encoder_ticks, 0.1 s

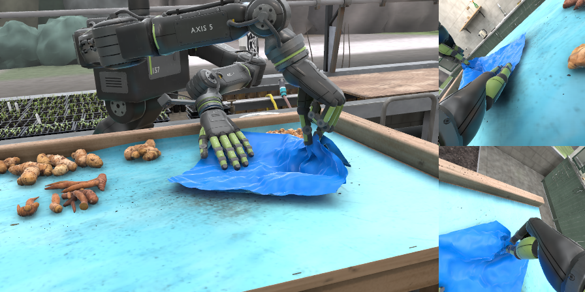R joints 94 38 -86 49 90 -69 -2, 662 -330 978, -15 -3 -99, 96 23 -15, 0, tips 14 41 125, 16 52 126, 6 45 63, -10 43 56, -22 41 51. L joints 72 -14 -90 78 30 -60 59, 437 -281 866, 16 -14 -98, -71 67 -22, 30, tips 55 -104 74, 26 -142 98, 4 -155 101, -18 -144 99, -39 -123 85. Torso joints 375. Camera 843 -971 1181, -48 82 -31, 87 49 -5
3118,2478,1073,2606,3067,1264,2020,0,14,41,125,16,52,126,6,45,63,-10,43,56,-22,41,51,2863,1890,1027,2934,2394,1365,2718,30,55,-104,74,26,-142,98,4,-155,101,-18,-144,99,-39,-123,85,375

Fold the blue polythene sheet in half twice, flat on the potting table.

3105,2480,1074,2611,3063,1277,2022,0,17,61,117,20,33,118,6,45,62,-11,43,56,-21,41,52,2856,1890,1023,2960,2384,1342,2733,29,55,-103,75,27,-141,100,4,-154,102,-18,-143,99,-39,-122,86,375
